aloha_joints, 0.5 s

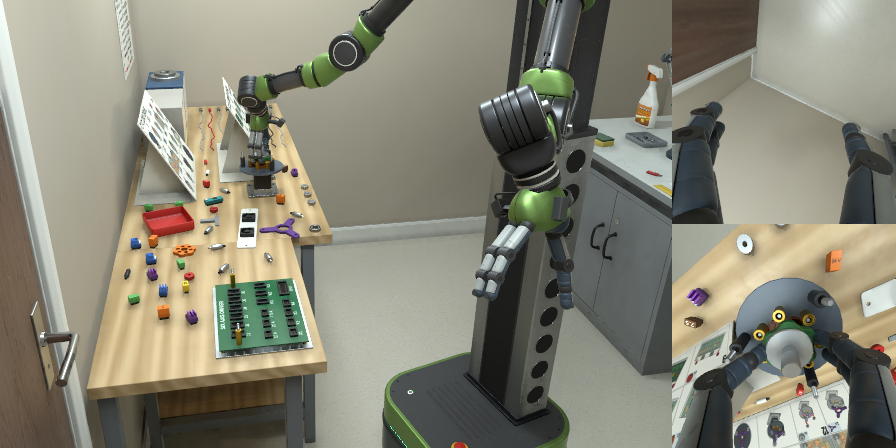R joints 44 34 37 -43 -73 -81, 432 -667 930, -1 -1 -100, 65 76 -1, 49, tips 0 -23 146, 12 37 147, -12 50 146. L joints 41 37 76 -30 -114 -46, 532 685 1185, 33 34 -88, -94 6 -33, 126, tips 0 75 145, 12 -74 147, -12 -74 147. Torso joints 843. Base. Camera 1101 1258 1654, -40 -81 -43, -90 44 1
[0.716, 0.638, 1.334, -0.523, -1.986, -0.804, 1.00, 0.000, 0.075, 0.145, 0.012, -0.074, 0.147, -0.012, -0.074, 0.147, 0.776, 0.600, 0.651, -0.746, -1.282, -1.407, 0.39, 0.000, -0.023, 0.146, 0.012, 0.037, 0.147, -0.012, 0.050, 0.146, 0.843, 0.000, 0.000, 0.000]

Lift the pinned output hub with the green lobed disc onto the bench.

[0.715, 0.638, 1.334, -0.524, -1.986, -0.803, 1.00, 0.000, 0.075, 0.145, 0.012, -0.074, 0.147, -0.012, -0.074, 0.147, 0.775, 0.604, 0.642, -0.747, -1.279, -1.404, 0.26, 0.000, -0.018, 0.147, 0.012, 0.031, 0.148, -0.012, 0.033, 0.147, 0.843, 0.000, 0.000, 0.000]
